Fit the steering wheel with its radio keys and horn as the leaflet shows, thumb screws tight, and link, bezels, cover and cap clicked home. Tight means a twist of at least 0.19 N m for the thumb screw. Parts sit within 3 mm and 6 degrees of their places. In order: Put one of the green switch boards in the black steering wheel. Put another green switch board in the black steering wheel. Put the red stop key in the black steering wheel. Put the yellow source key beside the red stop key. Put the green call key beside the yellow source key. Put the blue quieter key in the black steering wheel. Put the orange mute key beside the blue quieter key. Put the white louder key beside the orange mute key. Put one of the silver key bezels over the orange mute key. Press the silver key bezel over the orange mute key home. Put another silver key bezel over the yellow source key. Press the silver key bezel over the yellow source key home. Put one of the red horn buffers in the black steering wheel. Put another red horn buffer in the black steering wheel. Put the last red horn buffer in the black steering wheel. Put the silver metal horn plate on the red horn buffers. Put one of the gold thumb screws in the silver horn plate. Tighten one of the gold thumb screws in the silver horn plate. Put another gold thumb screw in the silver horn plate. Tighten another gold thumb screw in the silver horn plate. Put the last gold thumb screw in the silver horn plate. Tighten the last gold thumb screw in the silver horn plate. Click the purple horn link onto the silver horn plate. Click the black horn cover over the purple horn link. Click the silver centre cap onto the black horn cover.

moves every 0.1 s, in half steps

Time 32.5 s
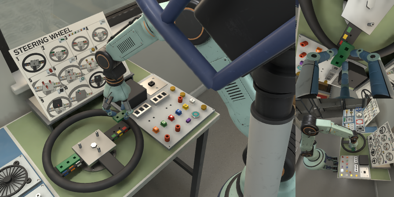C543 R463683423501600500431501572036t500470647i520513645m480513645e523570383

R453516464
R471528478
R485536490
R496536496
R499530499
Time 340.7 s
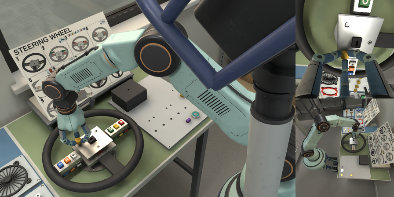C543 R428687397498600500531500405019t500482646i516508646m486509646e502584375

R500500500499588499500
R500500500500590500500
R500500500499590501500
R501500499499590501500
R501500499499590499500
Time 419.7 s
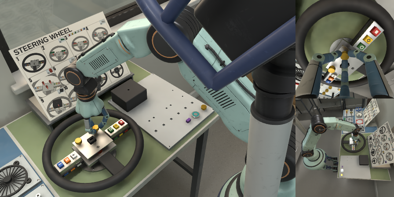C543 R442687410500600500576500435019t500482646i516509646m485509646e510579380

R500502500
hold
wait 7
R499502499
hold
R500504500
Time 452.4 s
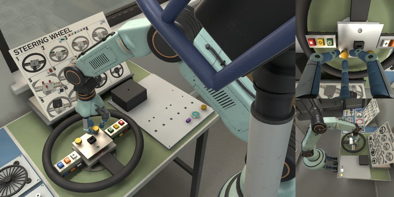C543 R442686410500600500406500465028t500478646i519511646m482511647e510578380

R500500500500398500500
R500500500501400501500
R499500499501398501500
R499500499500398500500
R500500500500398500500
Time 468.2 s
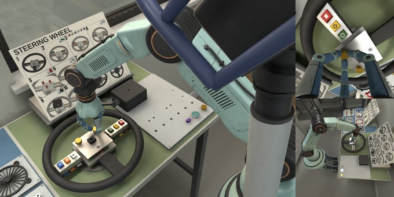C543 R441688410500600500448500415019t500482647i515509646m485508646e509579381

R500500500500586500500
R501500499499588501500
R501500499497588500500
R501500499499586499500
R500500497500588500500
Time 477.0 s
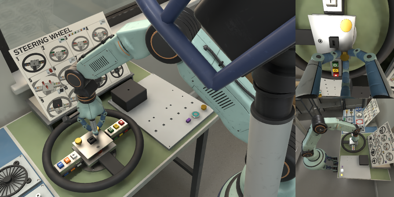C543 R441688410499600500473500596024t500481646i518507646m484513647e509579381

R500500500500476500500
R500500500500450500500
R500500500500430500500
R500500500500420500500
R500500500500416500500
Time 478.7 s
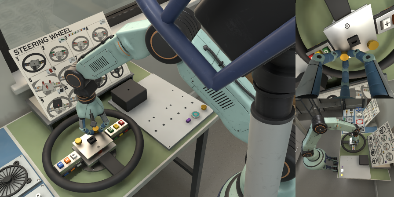C543 R441688410500600500402500521021t500480647i515508647m485511647e509579381

Rt500504498i494497497m506494497
Rt500515493i482490489m518488489
Rt500524487i471485478m529482478
Rt500525486i469484476m531481475
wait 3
Rm530480476
R501496501
hold
hold
R501496501500520500500
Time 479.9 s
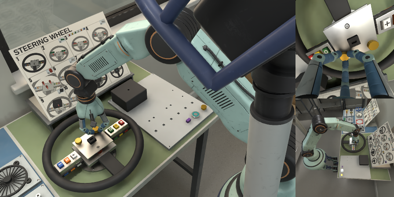C543 R441689410500600500402500521017t500483646i513507646m486510646e509579381

R500496500500542500500
R500496500499550501500
R501496499499548501500t500521488i471488480m524480480
R501496499500550500500t500523486i467489477m525477477
R501496499500546500500i466490476m523475478
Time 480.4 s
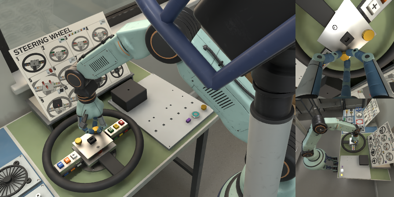C543 R442689411500600500420500560017t500483645i516502646m491514645e509579381

R500496500500528500500i466492477m523473478
Ri466493477m522471477
hold
Ri465495478m521470477
Ri465496478m520469477
R501496501500502500500
Rt501523487i465497478m520467477
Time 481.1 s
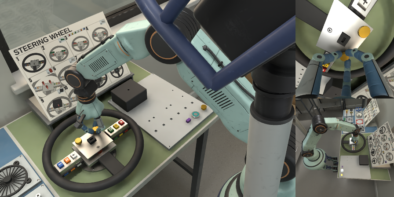C543 R441689410500600500428500569016t500484645i515501645m491515645e509580381

Rt501517491i472495483m518474482
Rt500506497i490498496m507492496
Rt500499500i501501500m499501500
Rt500497500i502502500m497502500
Rt500497500i502502500m496501500
hold
Rt500500499
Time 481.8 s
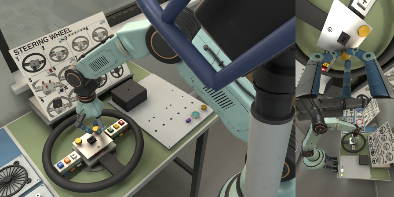C543 R442688411500600500428500570024t500479645i519503646m488517646e509579381

Rt500502500
hold
Rt500501500
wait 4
R500502500
hold
hold
hold
R499496499
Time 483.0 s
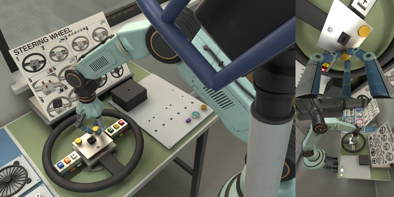C543 R442688411500600500428500570023t500481645i519503646m487517646e509579381

R500492500
R501480501
R506474503500498500500t500495500i505505500m494502500
R521478508500492500500t500494501i505508500m492500500
R541486514500482500500t500494502i504508501m492498501
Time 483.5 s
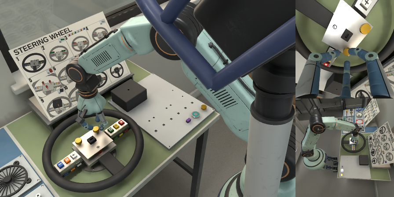C543 R445683412500600500425500567032t500476646i522508646m482517646e512577380

R559492522500474500500t500496501i502506501m494497501
R573498528500470500500
R580500530500466500500i500502500m498498500
R580500527501466499500
R577500527501468499500i500501500
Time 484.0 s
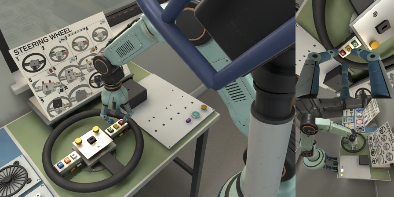C543 R465683419499600500409499542037t500473646i523513647m477513646e523569381

R575500528499468499500m499500500
R577500530499468499500
R577498530501466499500
R578498528501466499500
R575500528501468499500
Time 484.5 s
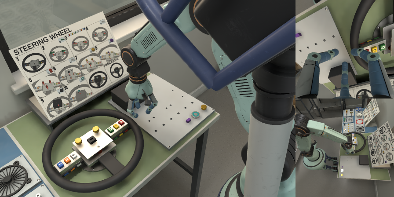C543 R483683426499600500401499515037t500473646i523513647m477514647e533564382

R580500530500466497500
R580500530500466497500
R580500530501466499500
R580500530500466500500
R578500528500466500500
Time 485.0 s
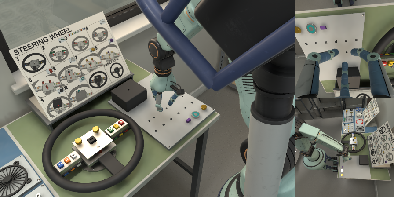C543 R507683435499600499402499480037t500473646i523513647m477514647e541561382

R578500528501466499500
R577500530501468499500
R580502530500468497500
R578502528500466497500
R577500527501466499500
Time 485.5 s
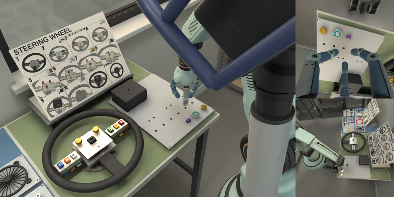C543 R528683443499600500413499451037t500473646i523513647m477514647e548559384

R577500527501468499500
R574504527500468497500
R564522525500474497500
R552538520501482499500
R536552515
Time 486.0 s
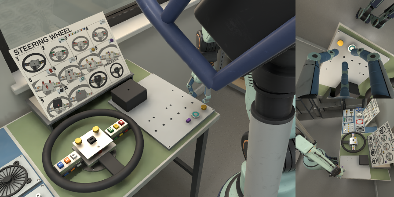C543 R544687449500600500426500433037t500473646i523513647m477514647e552561390

R524558511
R514552506
R510542505
R508528503
R506516503
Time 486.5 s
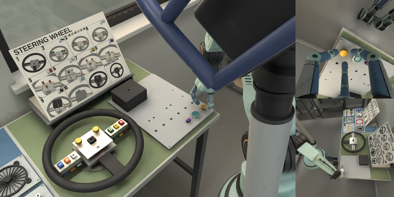C543 R549700451500600500426500432037t500473646i523513647m477514647e552567400

R501506501
R500502500
hold
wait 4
R499504501
R497506503
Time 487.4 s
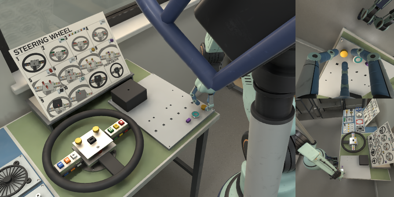C543 R549701451500600500426500432037t500473646i523513647m477514647e552567400

R497508503
R497510503
R499510501
R500508500
R501506499
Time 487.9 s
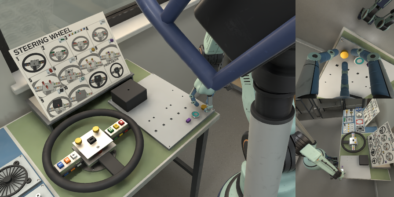C543 R548703451500600500426500433037t500473646i523513647m477514647e551569402

R500506500
hold
hold
hold
Rt500504500i496498500m504498500
hold
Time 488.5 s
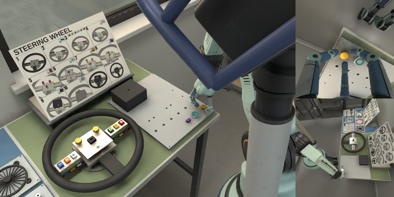C543 R548704451500600500426500433036t500474646i523513647m477513647e551569403

Rt500504500i496498500m504497500
Rt500504500i496497500m504497500
Rt500504500i496497500m504497500
Rt500504500i496497500m504498500
Rt500504500i495498500m505498500
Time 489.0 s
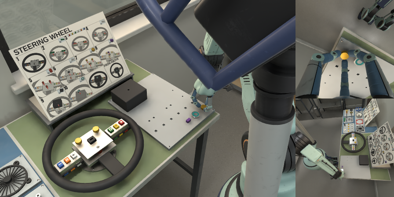C543 R548704451500600500426500433022t500481646i516509647m484509647e551569403

Rt500499500i495498500m505498500
Rt500501500i498499499m502499499
Rt500505498i494496497m506497497
Rt500509496i490494494m509494494
Rt500509496i488494494m511494494
hold
Ri489494494m510494495
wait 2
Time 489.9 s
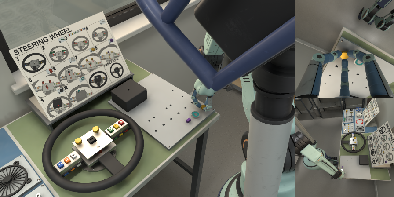C543 R548704451500600500426500433018t500482646i514508646m485508646e551569403

hold
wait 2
R500498500
hold
R500496500
R500496500
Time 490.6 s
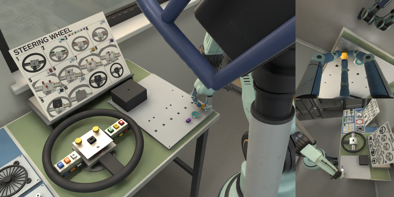C543 R548703451500600500426500432018t500482646i514508646m485508646e551569402

hold
hold
hold
R500496500
R500492500
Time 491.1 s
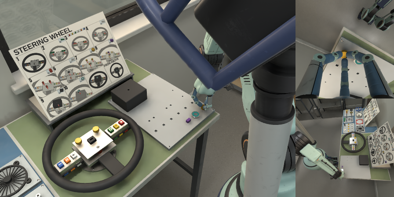C543 R548703451500600500426500432010t500486644i511506644m488506645e551569402

R501486499i493496497
R500480500t500501500i496498498m504498498
R500472500
R499466499
R494456497t500502499
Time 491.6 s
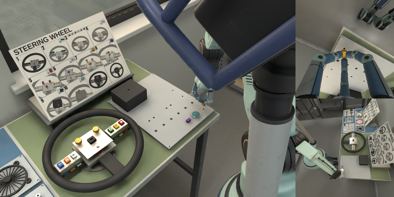C543 R548696451500600500426500433010t500486645i511505645m488505645e552565398

R492450494
R489444494
R485444492500498500500
R472452485500490500500
R460468477497480500500
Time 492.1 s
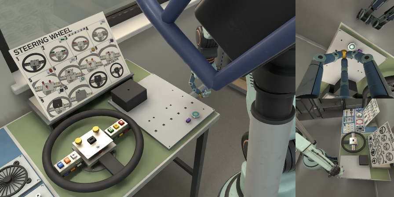C543 R543682448500600501430501429010t500486645i511505645m488506645e553559387

R447484470497472500500
R439496467500468500500
R436500464500468500500
R435498462499468501500
R435500462499468501500
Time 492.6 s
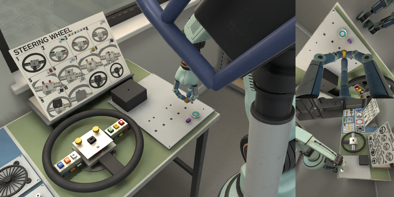C543 R526681439500600500453500412010t500486645i511505645m488506645e549558381

R435500462499466501500t500503499i495498498m505498498
R438500462499466501500t500504498i494498497m506497497
R438500462501468501500t500505498i493497496m508497496
R436500464501468501500
R436498464499468501500t500502499i496499498m504498498
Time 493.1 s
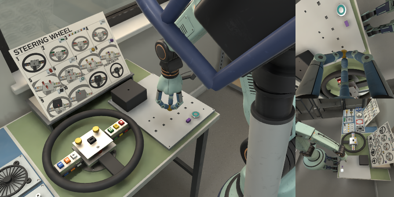C543 R509681429500600501483501402010t500486645i511505645m489506645e545558377

R436498464499466501500i495498497m505498497
R436500464499466501500i495498498m505498498
R438500465499468501500i496499498m504498498
R438500465499468501500t500503499i495498498m505498498
R438502465499468501500i494497497m506497497
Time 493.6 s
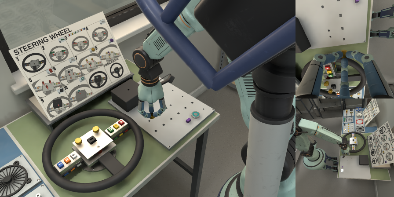C543 R494681420500600500510500401010t500486645i511505645m489506645e540559376

R433500464500468500500t500502499i496499498m504498498
R433500464500468500500i495498498
R436500464500468503500i496499498
R436500464500466503500
R439502464499468501500i495498498
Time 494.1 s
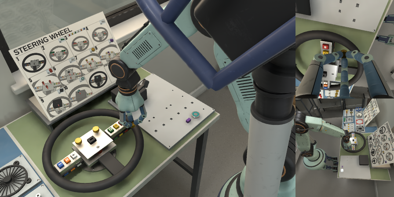C543 R475681409500600501543501410010t500486645i511505645m489506645e532562375

R439502464499468501500i496499498
R438500465499466501500
R439498467500468500500
R440500465500470500500
R445500467499472501500
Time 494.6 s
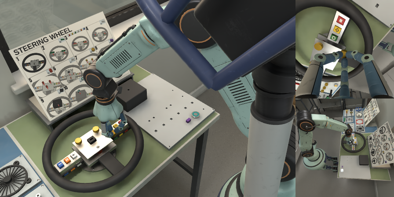C543 R458681399501600500568500426010t500486645i511505645m489506645e523566374

R450500470499474501500
R454500474500478503500
R461500479501480501500
R471504483500484500500
R478510488499490501500
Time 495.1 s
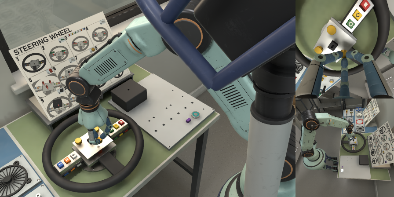C543 R448682393500600500580500440010t500486645i511505645m489506645e517570372

R485516492499494501500
R492518497
R496514498
R500508500
R500504500
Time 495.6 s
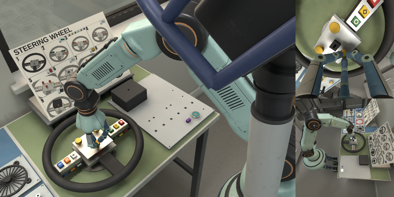C543 R446685393499600500581500442010t500486645i511505645m488506645e514572373

R500504500i495498497m505498497
Rt500504499i494497497m506497497
Rt500504498i493497496m507497496
hold
hold
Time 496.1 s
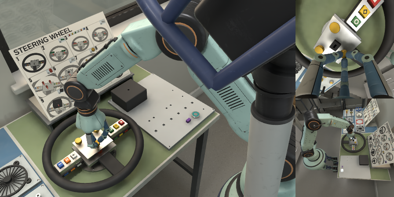C543 R446685393499600500581500442010t500486645i511505644m488506645e514572373

hold
R500504500
R500506500
hold
R499506501i493497497
R499508501m507497497
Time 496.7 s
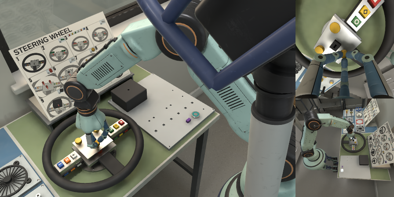C543 R445685393499600500581500442010t500486645i511505644m488506645e514572373

R499508501i494497497
R499510501t500502499i496499498m504499498
R497510503t500497501i502502501m499502501
Rt500495502i506504503m495504502
Rt500494502i507504503m494504503
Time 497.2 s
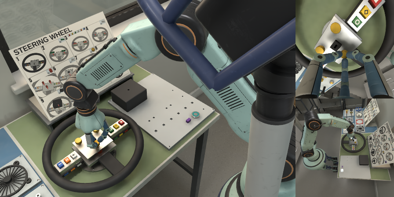C543 R445685393499600500581500442014t500483646i512507644m488508645e513572373

Rt500495502i508504503m493504503
Rt500497501i507503503m494503502
Rt500499500i502501500m498501500
Ri499500500m500499500
hold
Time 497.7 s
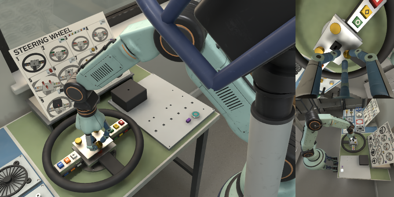C543 R445686393500600500581500442026t500480647i518510647m482510647e513573373

Rm501499500
hold
hold
R500498500
R500494500
R500490500
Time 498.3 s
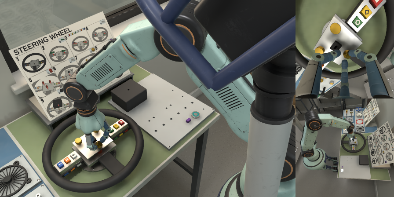C543 R445686393500600500581500442024t500480647i517510647m482510647e513573373

R500486500
R500486500
R500486500500504500500t500497500i502501500m498502500
R500490500500516500500
R500496500500534500500t500498500
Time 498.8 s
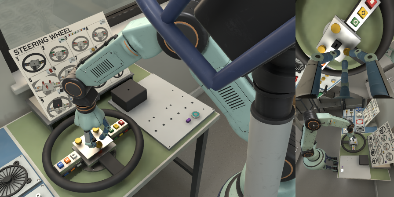C543 R445682393499600500578500437028t500478647i518511647m481511647e515571372

R500498500500562500500
R500496500500584500500
R500494500500594500500
R500494500500598500500
R500496500499596499500
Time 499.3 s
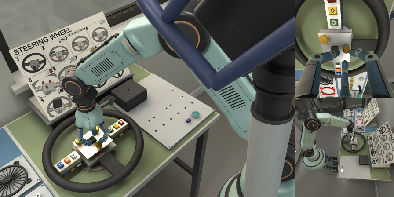C543 R445681393499600500523500403029t500477647i519511647m480512647e515571372

R500498500499594499500
R500500500500598500500
R500500500500596500500
R500500500500596500500
R500500500500596500500
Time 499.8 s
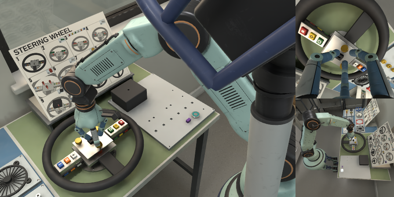C543 R445681393500600500431500427029t500477647i519511647m480512647e515571372

R500500500500596500500
R500500500500598500500
R500500500500598500500
R500500500499596501500
R500500500499598501500
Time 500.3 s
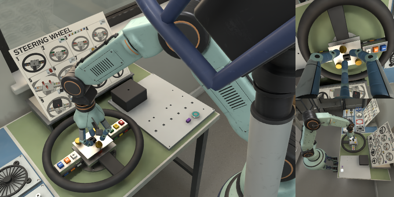C543 R445681393500600500400500509029t500477647i519511647m480512647e515571372

R500500500500594500500
R500500500500572500500
R500500500500548500500
R503500500498524504500
R503500500498508507500
